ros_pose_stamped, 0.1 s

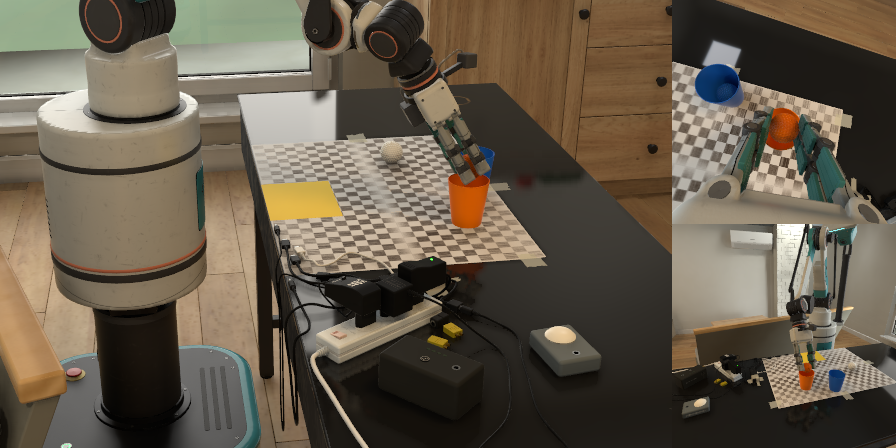R 560 -340 830, 50 2 -87, 5 -100 0, 39. Camera 93 -1889 1445, 15 90 -41, 99 -16 0
pose: {position: {x: 0.5596, y: -0.3399, z: 0.8295}, orientation: {x: -0.966, y: -0.023, z: -0.258, w: 0.004}}
gripper: {position: 0.0389}

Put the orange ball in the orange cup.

pose: {position: {x: 0.5591, y: -0.3397, z: 0.8301}, orientation: {x: -0.966, y: -0.023, z: -0.258, w: 0.004}}
gripper: {position: 0.0620}
